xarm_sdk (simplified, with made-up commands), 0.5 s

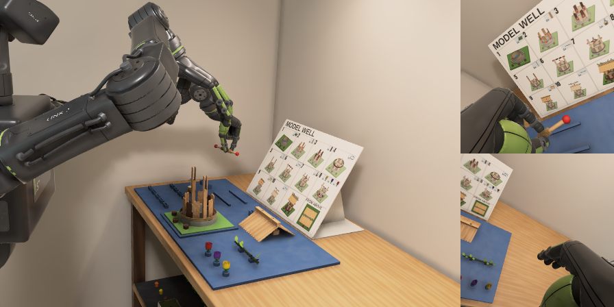R 427 9 392, 0 0 -100, 100 0 0, 96, tips 15 -12 123, 21 106 124, 4 106 125, -13 107 122, -28 104 102. L 573 489 202, 0 0 -100, -88 -47 0, 0, tips 16 -37 125, 16 -57 126, 6 -44 69, -10 -41 61, -22 -40 55. Base. Camera 330 -1023 601, 16 95 -26, 99 -15 4
right.set_servo_cartesian([426.5, 8.6, 392.3, -179.9, 0.1, 90.0])
right.set_gripper_position(850)
right.move_thumb(15.0, -11.9, 123.1)
right.move_index(21.1, 105.6, 124.2)
right.move_middle(4.0, 106.2, 125.3)
right.move_ring(-12.5, 106.7, 121.6)
right.move_little(-28.1, 104.4, 102.2)
left.set_servo_cartesian([573.0, 489.3, 202.3, -179.8, 0.2, -61.8])
left.set_gripper_position(0)
left.move_thumb(15.6, -36.7, 124.6)
left.move_index(15.8, -57.5, 125.9)
left.move_middle(6.4, -43.7, 68.5)
left.move_ring(-9.7, -41.0, 60.8)
left.move_little(-21.6, -40.0, 55.4)
base.move(0.0, 0.0, 0.0)

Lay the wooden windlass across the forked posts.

right.set_servo_cartesian([426.4, 8.7, 392.5, -179.9, 0.1, 90.0])
right.move_thumb(14.9, -11.9, 123.1)
left.set_servo_cartesian([529.9, 423.3, 208.7, -180.0, 0.5, -66.1])
left.move_thumb(17.0, -42.0, 123.4)
left.move_index(16.6, -50.9, 123.5)
left.move_middle(6.3, -43.6, 69.0)
left.move_ring(-9.7, -41.1, 61.1)
left.move_little(-21.4, -40.0, 55.4)
base.move(0.0, -0.1, 0.0)
